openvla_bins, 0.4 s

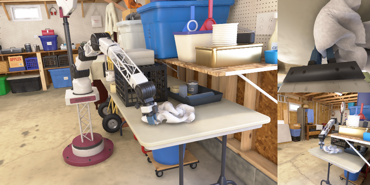R 81 170 1274, 23 96 15, 56 -26 79, 17. Camera 1270, -6 -96 -27

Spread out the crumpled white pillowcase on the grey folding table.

115 91 108 128 125 128 23
